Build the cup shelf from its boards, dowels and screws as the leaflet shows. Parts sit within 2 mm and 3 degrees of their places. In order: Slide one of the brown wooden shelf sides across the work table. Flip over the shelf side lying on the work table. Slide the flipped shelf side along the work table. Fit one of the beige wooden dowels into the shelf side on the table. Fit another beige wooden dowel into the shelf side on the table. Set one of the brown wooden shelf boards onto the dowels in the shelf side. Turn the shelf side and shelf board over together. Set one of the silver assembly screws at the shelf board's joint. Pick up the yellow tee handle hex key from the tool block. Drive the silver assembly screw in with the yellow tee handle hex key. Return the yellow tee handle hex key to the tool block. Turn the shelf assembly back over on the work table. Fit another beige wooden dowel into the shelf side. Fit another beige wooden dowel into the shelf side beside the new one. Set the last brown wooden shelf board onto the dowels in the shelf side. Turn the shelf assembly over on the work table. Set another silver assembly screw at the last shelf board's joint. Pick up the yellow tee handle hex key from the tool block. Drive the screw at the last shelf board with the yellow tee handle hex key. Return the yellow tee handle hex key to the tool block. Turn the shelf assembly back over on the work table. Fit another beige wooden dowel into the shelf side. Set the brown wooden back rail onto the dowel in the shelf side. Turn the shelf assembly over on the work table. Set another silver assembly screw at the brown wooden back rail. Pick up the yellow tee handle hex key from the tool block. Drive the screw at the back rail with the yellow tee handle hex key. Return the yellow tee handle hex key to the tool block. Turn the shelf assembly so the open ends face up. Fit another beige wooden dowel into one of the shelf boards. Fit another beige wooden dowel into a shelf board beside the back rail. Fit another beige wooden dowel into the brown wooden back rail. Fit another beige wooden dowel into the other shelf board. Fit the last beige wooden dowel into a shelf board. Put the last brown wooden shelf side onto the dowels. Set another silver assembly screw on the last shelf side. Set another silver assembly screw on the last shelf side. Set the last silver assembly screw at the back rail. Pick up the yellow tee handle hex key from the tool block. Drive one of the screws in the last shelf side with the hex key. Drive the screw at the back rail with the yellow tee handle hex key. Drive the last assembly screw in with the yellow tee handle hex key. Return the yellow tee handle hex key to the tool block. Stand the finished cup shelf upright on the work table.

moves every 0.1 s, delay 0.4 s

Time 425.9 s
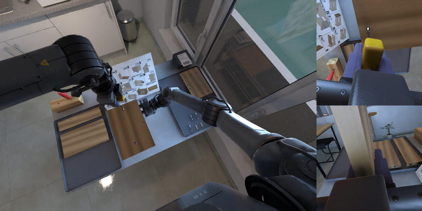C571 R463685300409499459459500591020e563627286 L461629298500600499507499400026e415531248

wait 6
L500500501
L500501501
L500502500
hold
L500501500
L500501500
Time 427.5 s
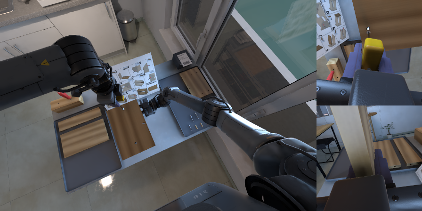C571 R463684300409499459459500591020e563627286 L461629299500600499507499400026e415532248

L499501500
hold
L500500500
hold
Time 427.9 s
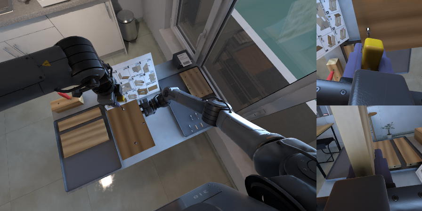C571 R463684300409499459459500591020e563627286 L461630298500600499507499400026e415532248

hold
hold
hold
hold
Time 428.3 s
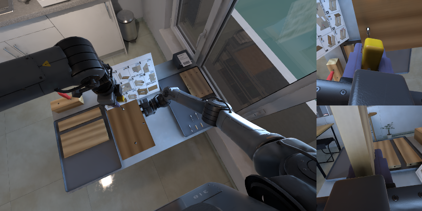C571 R463685300409499459459500591020e563627286 L461630298500600500507500400026e415532248

hold
L500501500
hold
L500502500
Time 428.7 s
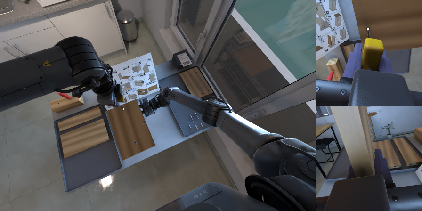C571 R463685300409499459459500591020e563627286 L461630298500600499507499400026e415532248

hold
hold
L499501500
hold
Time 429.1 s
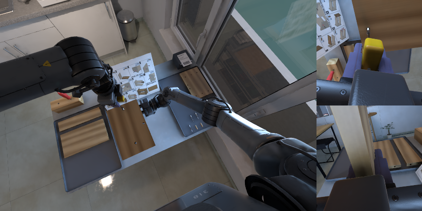C571 R463685300409499459459500591020e563627286 L461630299500600500507500400026e415532248

hold
L500502499
hold
L501501500
hold
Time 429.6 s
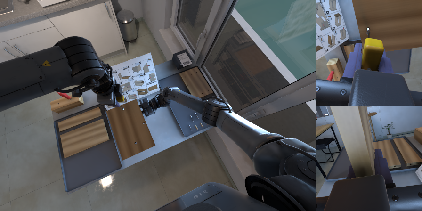C571 R463685300409499459459500591020e563627286 L461630299500600500507499400026e415532248

hold
L500502500
hold
hold
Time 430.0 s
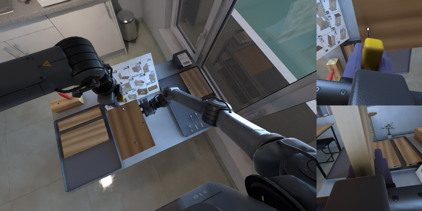C571 R463685300409499459459500591020e563627286 L461630299500600499507499400026e415532248

hold
L500501499
hold
L500501500
hold
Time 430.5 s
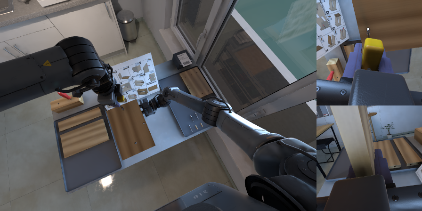C571 R463685300409499459459500591020e563627286 L461630299500600500507500400026e415532248

L500502501
hold
L500501500
hold
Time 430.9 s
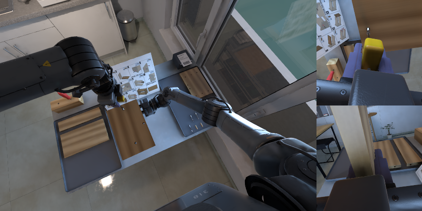C571 R463684300409499459459500591020e563627286 L461630299500600500507500400026e415532248

hold
L500501499
hold
L500502499
hold
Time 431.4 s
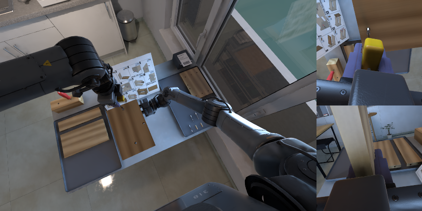C571 R463684300409499459459500591020e563627286 L461630299500600499507499400026e415532248

hold
L500501499
L500501500
hold
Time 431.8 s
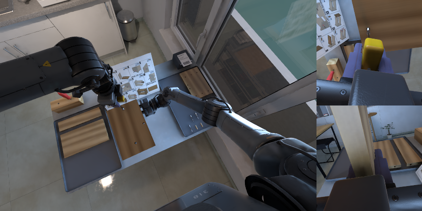C571 R463685300409499459459500591020e563627286 L461630298500600500507500400026e415532248

hold
hold
hold
L499502500
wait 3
L500499500
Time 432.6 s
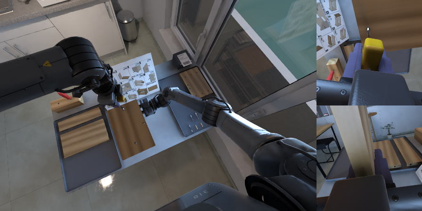C571 R463685300409499459459500591020e563627286 L461630299500600500507500400026e415532248

L500498500
L499497501499500499500
L499497501
L500498502499500500500
hold
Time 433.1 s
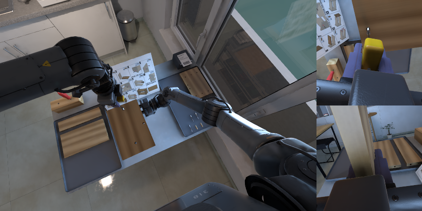C571 R463684300409499459459500591020e563627286 L461630298500600499507499400026e415532248

hold
hold
hold
L500499500
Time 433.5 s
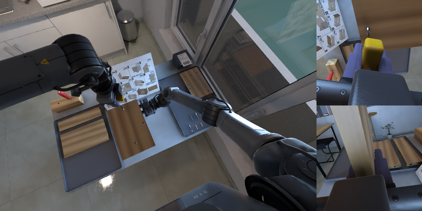C571 R463684300409499459459500591020e563627286 L461629299501600498507498400026e415532248

hold
hold
hold
hold
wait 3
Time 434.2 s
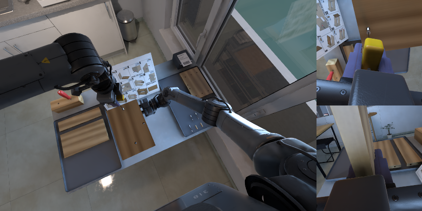C571 R463684300409499459459500591020e563627286 L461629299501600498507498400026e415532248

hold
L499500500
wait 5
L500500500
L500501500
L500502500
L500502500
L500502501
L500503501
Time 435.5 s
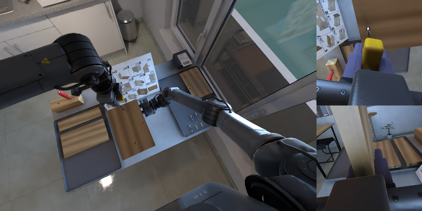C571 R463684300409499459459500591020e563627286 L461629299501600498507498400026e415532248

L499503500
hold
L500502499
hold
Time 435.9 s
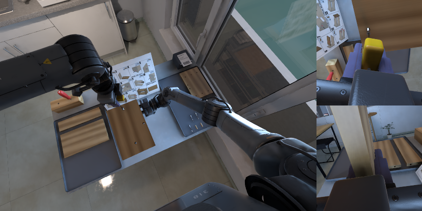C571 R463685300409499459459500591020e563627286 L461630299501600498507498400026e415533248

hold
hold
L500500500
hold
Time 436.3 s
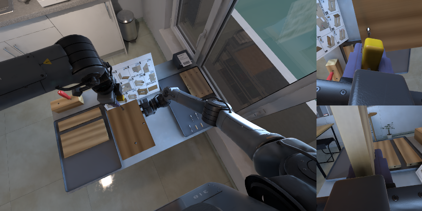C571 R463685300409499459459500591020e563627286 L461630299501600498507498400026e415533248

hold
hold
hold
hold
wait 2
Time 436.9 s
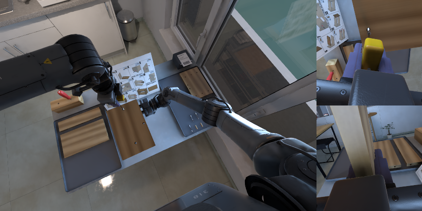C571 R463684300409499459459500591020e563627286 L461630299501600498507498400026e416533249

hold
hold
hold
L500501500
hold
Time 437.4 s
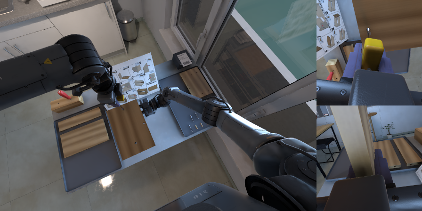C571 R463684300409499459459500591020e563627286 L461630299501600498507498400026e416533249

hold
L500502500500502500500
L500502500500505500500
L500502500500507500500
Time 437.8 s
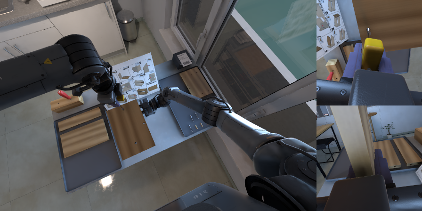C571 R463684300409499459459500591020e563627286 L461630299501600498507498400026e416533249

L500501499500508500500
L500501499500508500500
L500502500500508500500
L499501500500508500500
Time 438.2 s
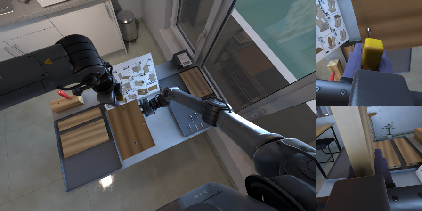C571 R463685300409499459459500591020e563627286 L461630299501600498503498400026e416533249

L500501499500508500500
L500501499500508500500
L500501501499508500500
L500501501499508500500
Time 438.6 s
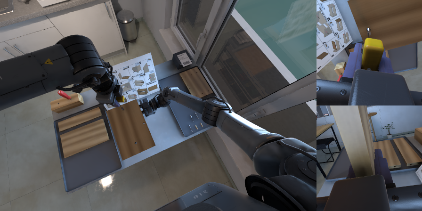C571 R463684300409499459459500591020e563627286 L461630299500600498491498400026e416532249

L500501500500508500500
L500502499500508500500
L499502499500508500500
L499501499500508500500
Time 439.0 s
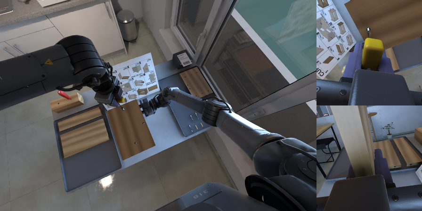C571 R463684300409499459459500591020e563627286 L461630299500600498479498402026e417532249

L499501499500508500500
L500501500499508500500
L500502501499508500500
L500501500500508500500
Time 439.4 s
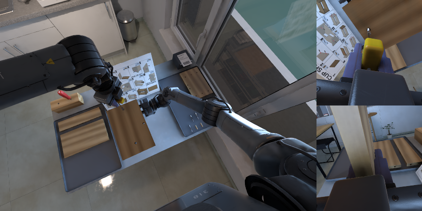C571 R463685300409499459459500591020e563627286 L461630299500600498467498406026e417531249

L499501500500508500500
L500501500500508500500
L500501500500507500500
L500501500500507500500
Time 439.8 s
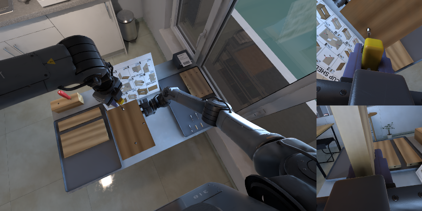C571 R463684300409499459459500591020e563627286 L461630299500600497456497410026e418530249

L500500500500508500500
L500500500500497500500
hold
hold
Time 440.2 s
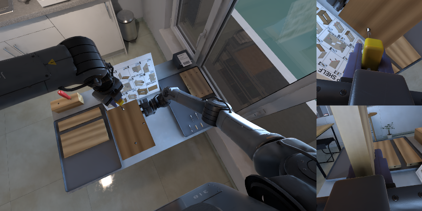C571 R463684300409499459459500591020e563627286 L461631299499600498446498416026e418530249

hold
hold
hold
L499501500
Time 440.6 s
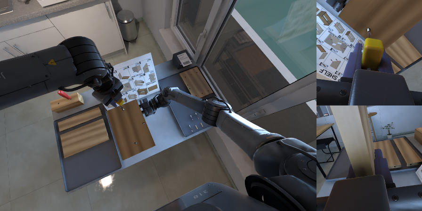C571 R463684300409499459459500591020e563627286 L461631299499600498445498416026e418530249

hold
L500502500
hold
hold
hold
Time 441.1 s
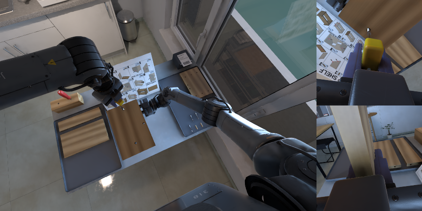C571 R463684300409499459459500591020e563627286 L461631299499600498445498416026e418530249

hold
hold
hold
hold
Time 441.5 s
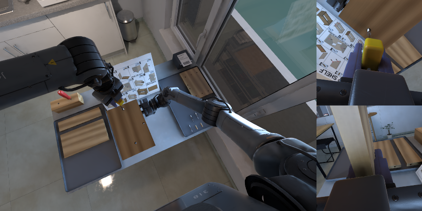C571 R463685300409499459459500591020e563627286 L461631299499600498445498416026e418530249

hold
L499504500
L499507499
L500508499
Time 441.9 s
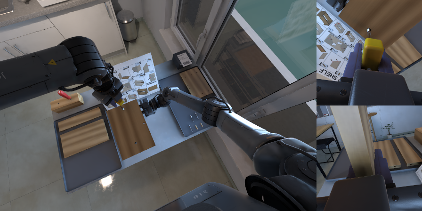C571 R463684300409499459459500591020e563627286 L461631299499600498445498416026e418530249

L500509498
L499510497500504500500
L499510497500511500500
L500510498499516501500
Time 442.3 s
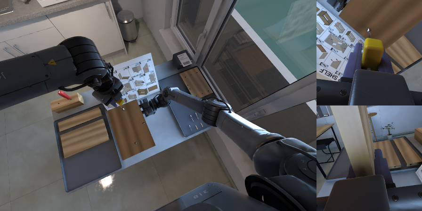C570 R463685300409498459459500591020e562627286 L461631300500600498445498416026e418530249

L500510498499517501500
L499510497499517500500
L499510497499518500500
L500510497499518501500
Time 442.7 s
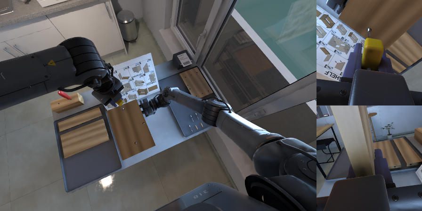C570 R463685300409498459459500591020e562627286 L461631300499600499437499423026e418530249

L500510497499518501500
L499511496499518500500
L500510497499518500500
L500510497499518500500
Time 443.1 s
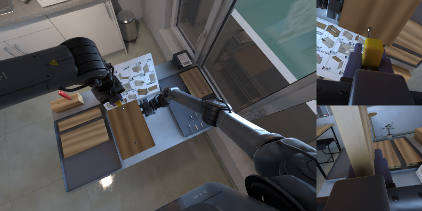C570 R463685300409498459459500591020e563627286 L461631300499600499419498442026e419528249

L500510497499518500500
L500510497499518500500
L500511496500518500500
L500510496500518500500
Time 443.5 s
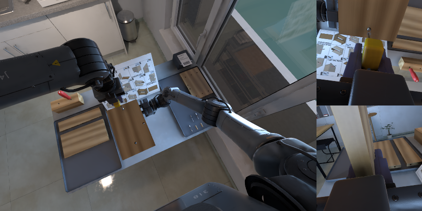C570 R463685300409498460460500591020e563627286 L461631300498600499406497465026e421527249

L500510497499518500500
L500510497499518500500
L500510497499519500500
L500511497499519500500
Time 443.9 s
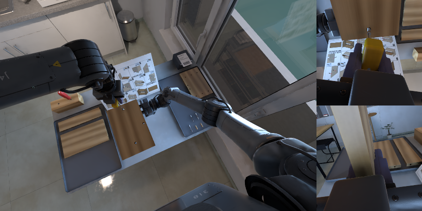C570 R463685300409498460460500592020e563627286 L461631300497600500401497490026e422525249

L500510498499518500500
L500510497499518500500
L500510497499518500500
L500510497500518500500
